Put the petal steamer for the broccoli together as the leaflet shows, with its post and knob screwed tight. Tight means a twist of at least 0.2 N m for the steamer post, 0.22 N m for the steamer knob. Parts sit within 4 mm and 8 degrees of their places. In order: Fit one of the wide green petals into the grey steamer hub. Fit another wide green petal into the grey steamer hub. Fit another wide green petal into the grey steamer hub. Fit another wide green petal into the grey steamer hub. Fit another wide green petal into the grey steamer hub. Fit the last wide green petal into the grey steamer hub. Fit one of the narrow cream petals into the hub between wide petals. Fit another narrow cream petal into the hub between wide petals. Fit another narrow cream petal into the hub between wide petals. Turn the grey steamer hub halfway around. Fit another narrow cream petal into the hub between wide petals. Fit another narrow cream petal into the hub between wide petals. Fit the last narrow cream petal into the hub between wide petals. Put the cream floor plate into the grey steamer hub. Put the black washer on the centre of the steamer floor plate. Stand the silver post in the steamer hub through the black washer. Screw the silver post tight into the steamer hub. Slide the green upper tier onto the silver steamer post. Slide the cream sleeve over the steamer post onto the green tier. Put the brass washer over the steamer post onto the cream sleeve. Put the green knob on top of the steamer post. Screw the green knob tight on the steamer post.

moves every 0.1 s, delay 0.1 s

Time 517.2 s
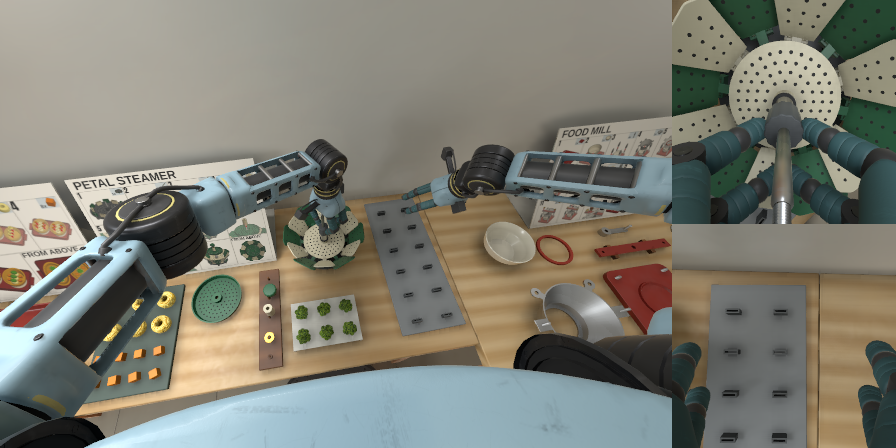C557 R560638354492591542598500519112t518434631i519565631m481565632r481435631e614555283 L494652346500600499435501576019t519517630i519482630m481495627r481506627e442578292 E491557

L502501495500526499500
L501501495500525499500
L501501495500525499500
L501501494501526500500
L501501494501526500500
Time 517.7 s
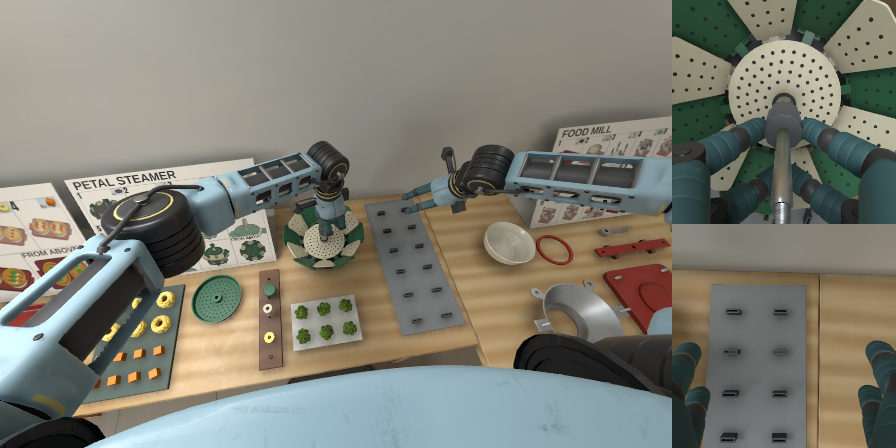C557 R560638354492591542598500519112t518434631i519565631m481565632r481435631e614555283 L495652344500600499465501594019t519517630i519482631m481495627r481506627e441578293 E491557

L500502494500526500500
L500501494500526499500
L500501494500526499500
L499501494500526499500
L499502494500525500500
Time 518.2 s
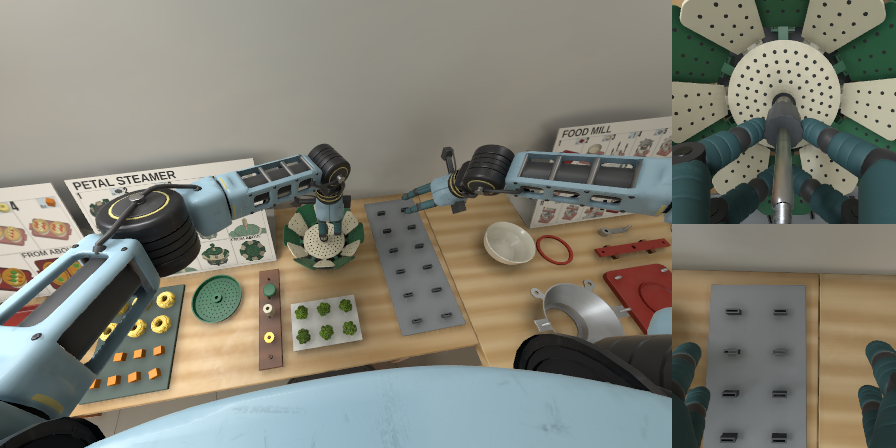C557 R560638354492591542598500519112t518434631i519565631m481565632r481435631e614555283 L495652342500600500501500600019t519517630i519482631m481495627r481506627e440577293 E491557

L499501494500525500500
L499501494500525500500
L498501494500526499500
L498501494500526499500
L497501494500526499500
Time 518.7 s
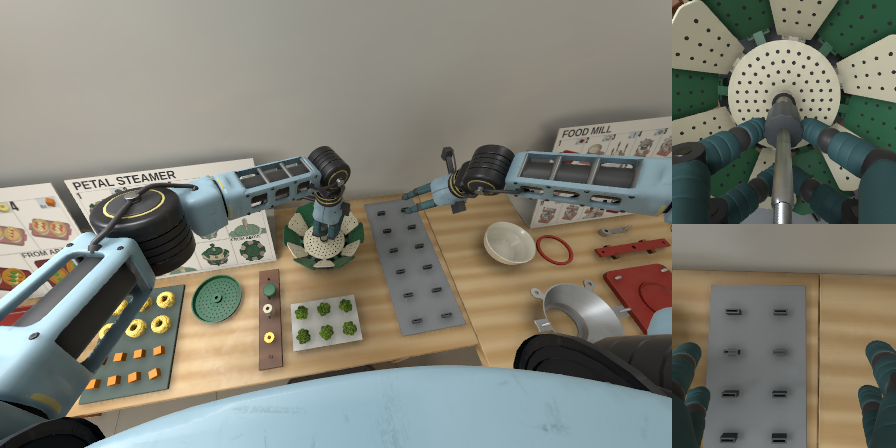C557 R560638354492591542598500519112t518434631i519565631m481565632r481435631e614555283 L495652341500600500536501593019t519517630i519482630m481495627r481506627e438577293 E491557

L497501495500526499500
L497502495500526500500
L497501495500526500500
L496501495500526500500
L496501495500526499500
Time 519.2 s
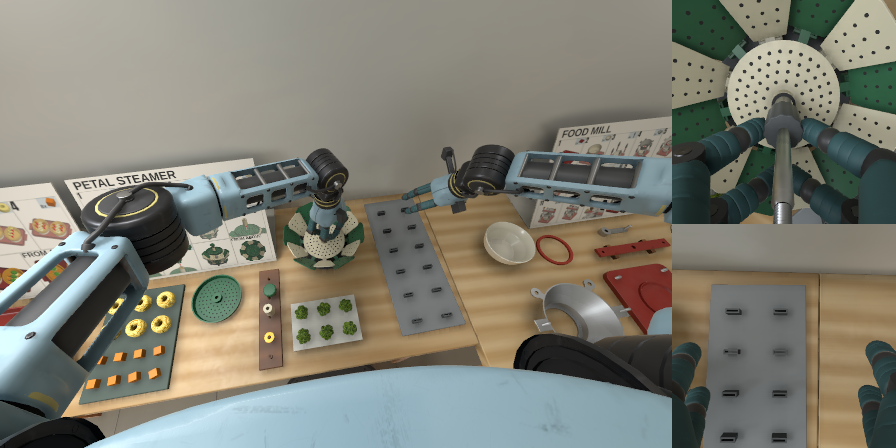C557 R560638354492591542598500519112t518434631i519565631m481565632r481435631e614555283 L494652339500600500567500574019t519517630i519482631m481495627r481506627e436576293 E491557

L496502496500525499500
L496502496500525499500
L496501496500526500500
L495501496499526500500
L495501497499526500500
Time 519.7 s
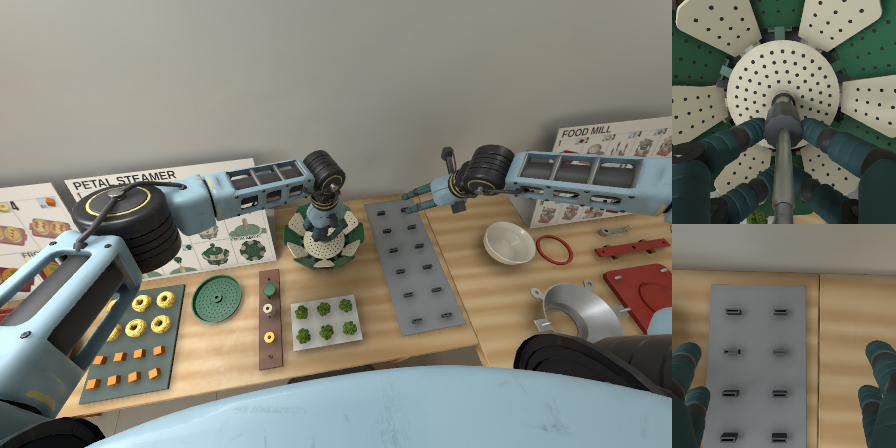C557 R560638354492591542598500519112t518434631i519565631m481565632r481435631e614555283 L492652338500600500589500546019t519517630i519482630m481495627r481506627e434575293 E491557

L495501497499526499500
L495502497500526499500
L495502497500526499500
L495501498500526500500
L495501498500526500500
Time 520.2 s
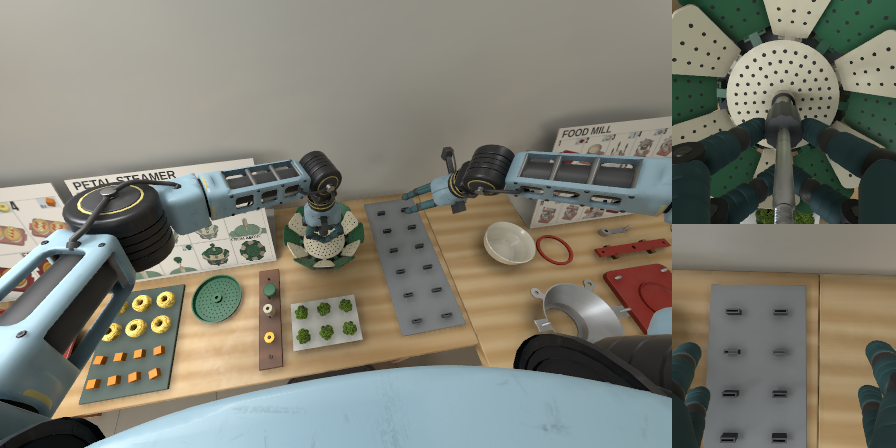C557 R560638354492591542598500519112t518434631i519565631m481565632r481435631e614555283 L491652337500600500599500511019t519517630i519482630m481495627r481506627e432575293 E491557

L495501498500525500500
L495502499500525500500t500484495i501526488
L495502499500526500500
L495501499500526500500
L495501500499526500500
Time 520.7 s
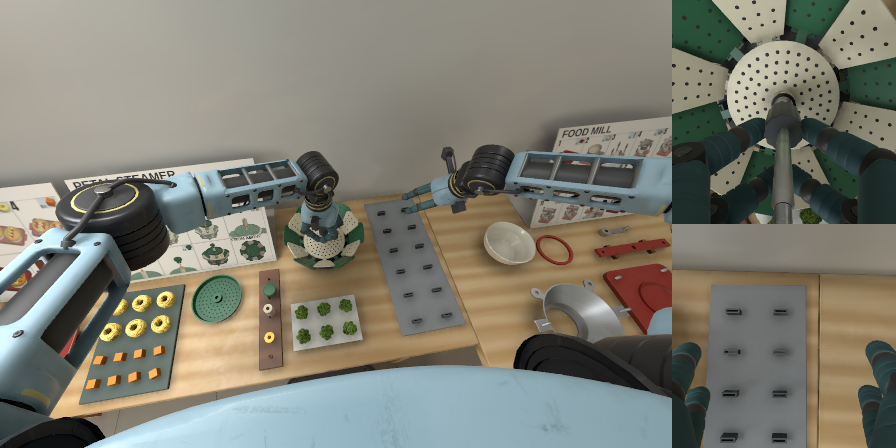C557 R560638354492591542598500519112t518434631i519565631m481565632r481435631e615555283 L489652338500600500596500472019t519517630i519482631m481495627r481506627e431574293 E491557

L495502500499526500500
L495502500499526500500
L495502501500526500500
L496501501500526500500
L496501501500525500500
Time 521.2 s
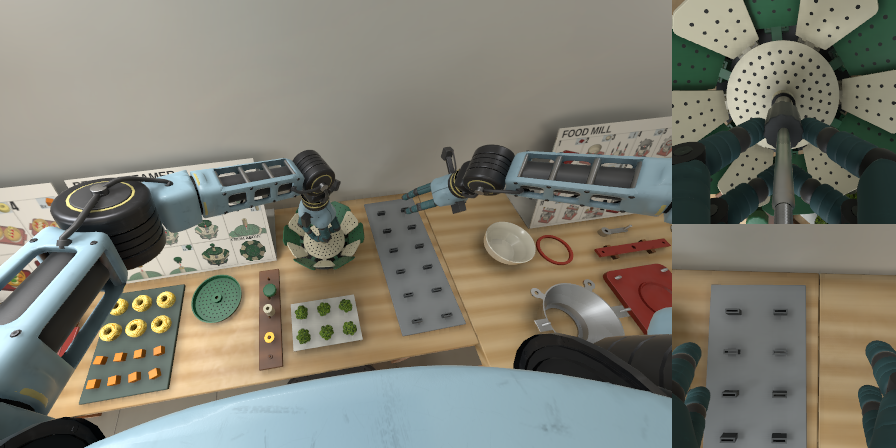C557 R560638354492591542598500519112t518434631i519565631m481565632r481435631e614555283 L487652338500600500582500442019t519517630i519482631m481495627r481506627e430573293 E491557

L496501501500525500500
L496501502500526500500
L497502502500526500500
L497502502500526500500
L497501502500526500500
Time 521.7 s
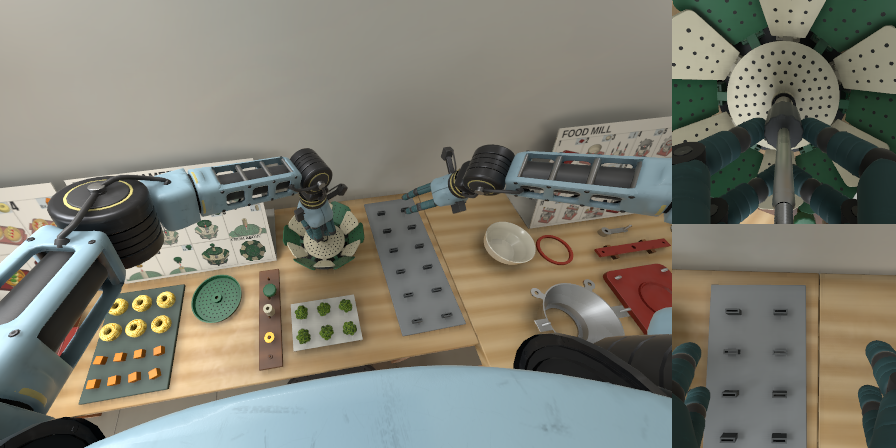C557 R560638354492591542598500519112t518434631i519565631m481565632r481435631e614555283 L486652339500600500556500417019t519517631i519482631m481495627r481506627e430573293 E491557

L497501502500526500500
L498502503500526500500
L498502502500525500500
L498501502500525500500
L499501503500526500500
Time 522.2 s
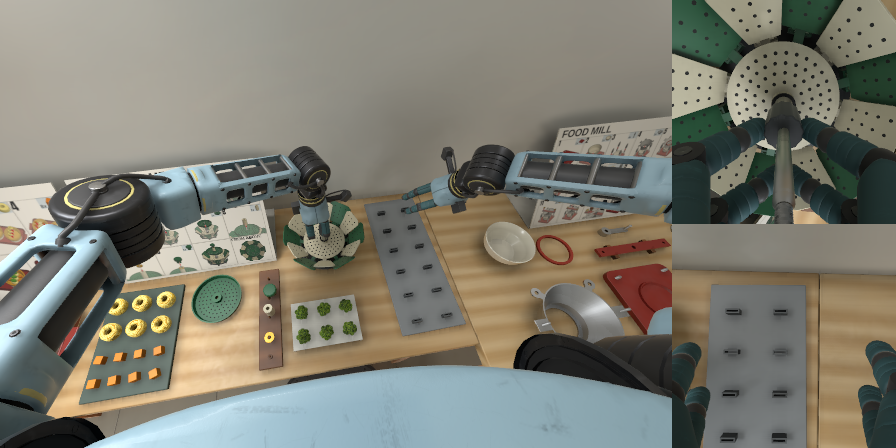C557 R560638354492591542598500519112t518434631i519565631m481565632r481435631e614555283 L485652341500600500523500403019t519517631i519482631m481495627r481506627e430572293 E491557

L499502503500526500500
L499502503500526500500
L499502503500526500500
L500501503500526500500
L500501503500526500500
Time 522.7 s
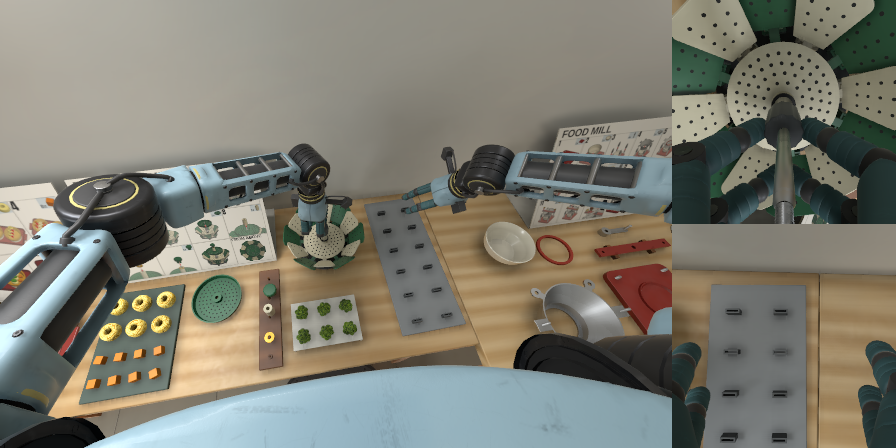C557 R560638354492591542598500519112t518434631i519565631m481565632r481435631e615555283 L485652343501600500487500401019t519517631i519482631m481495627r481506627e431572294 E491557

L501502503501526500500t500484493i501525488
L501502502501525500500i501525488
L501502502501525500500i501525489
L501501502500525500500i501526488
L501501502500522500500
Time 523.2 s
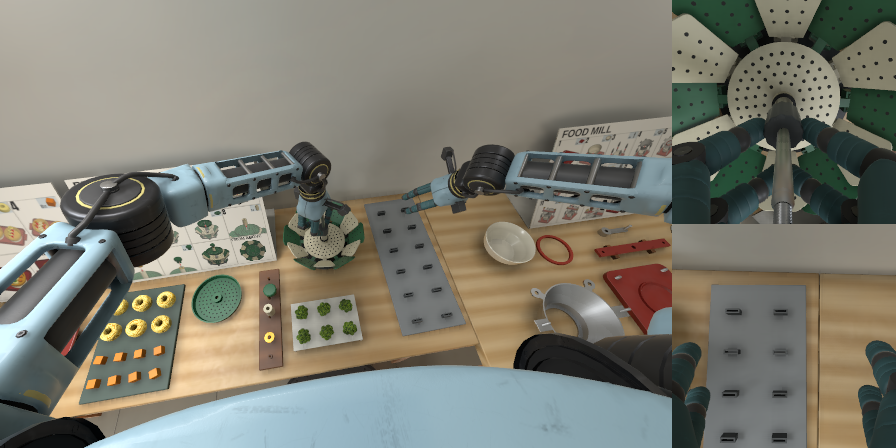C557 R560638354492591542598500519112t518434631i519565631m481565632r481435631e615555283 L486652345501600500450500413019t519517630i519482631m481495627r481506627e433572294 E491557

Li501526488
Li501526488
Li501526488
Li501526488
Li501526488
Lt499488496i501520492m500510495r500489495
Lt500496499i500507498m500504499r500496499
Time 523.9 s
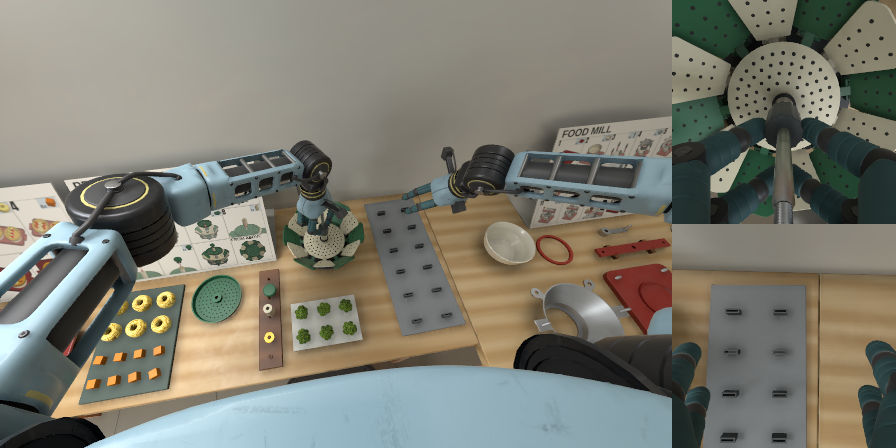C557 R560638354492591542598500519112t518434631i519565631m481565632r481435631e614555283 L486652345501600500440500420019t519517630i519482630m481495627r481506627e434572294 E491557

Lt500501500i500499500m500499500r500501500
Lt500503500i500497500m500497500r500503500
Lt500505500i500495500m500495500r500505500
Lt500511500i500489500m500483502r500516502
Li500491500m500482503r500517503
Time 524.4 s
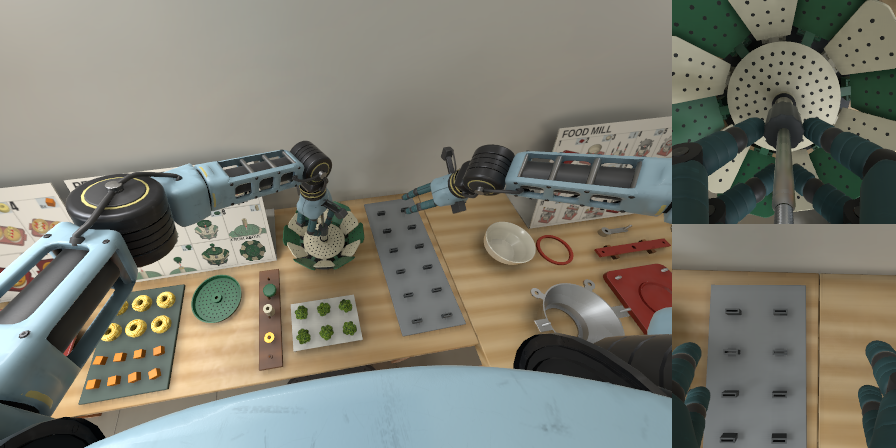C557 R560638354492591542598500519112t518434631i519565631m481565632r481435631e614555283 L486652345501600500440500420025t519521630i519479631m481492628r481509628e434572294 E491557

Lt500505500i500495500m500484502r500515502
Lm500491501r500509501
Lm500495501r500505501
hold
hold
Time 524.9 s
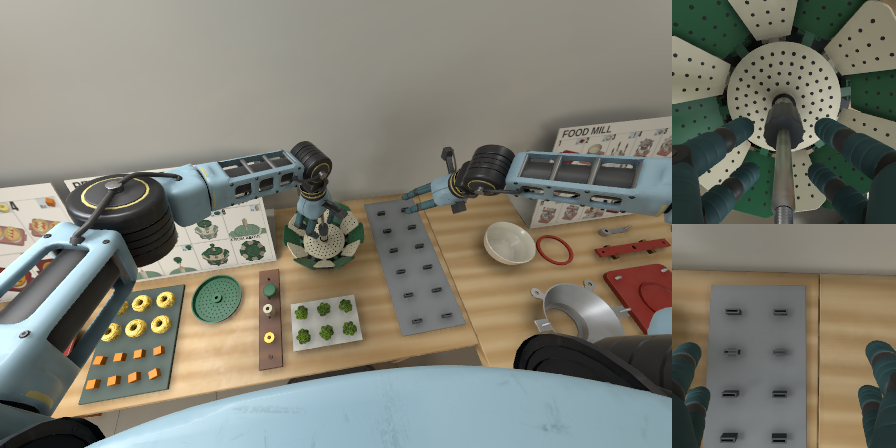C557 R560638354492591542598500519112t518434631i519565631m481565632r481435631e614555283 L486652345501600500440500420041t519529631i519471631m481473631r481527631e434572294 E491557

L499500498500499500500
L499500497500492500500
L498499496500483500500
L497499493500469500500
L497498491500459500500
L497499490500451501500
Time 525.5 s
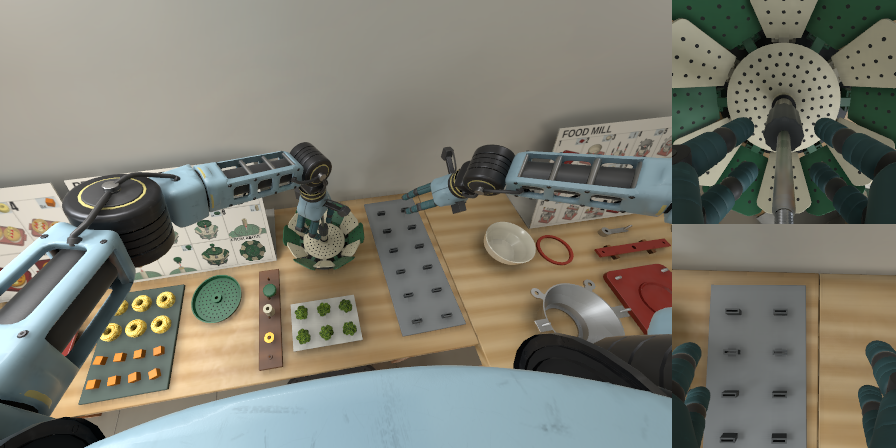C557 R560638354492591542598500519112t518434631i519565631m481565632r481435631e614555283 L486652344501600500459500409041t519529631i519471631m481472631r481528631e433572294 E491557

L497499490500449501500
L499499490500448500500
L500499490500447500500
L501499490500447500500
L503499490500447500500
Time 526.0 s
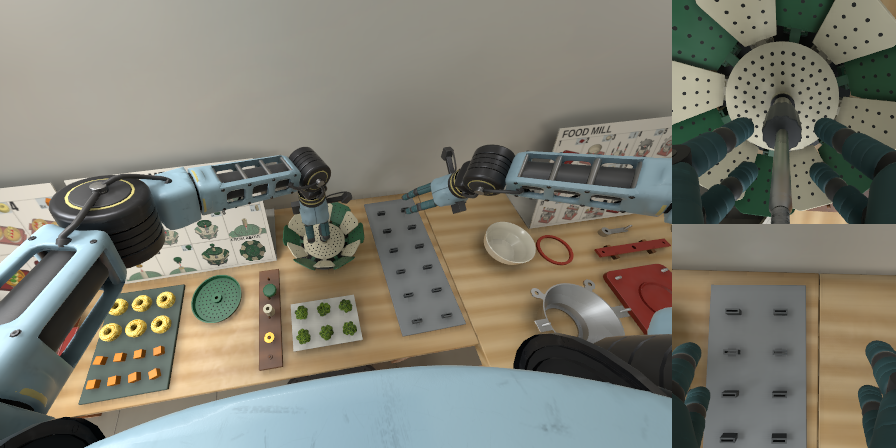C557 R560638354492591542598500519112t518434631i519565631m481565632r481435631e614555283 L486652340500600500529500404041t519529631i519471631m481472631r481528631e430572293 E491557

L504499491500448500500
L505498491500448500500
L506498493499448500500
L507499495500447500500
L507499497500447500500
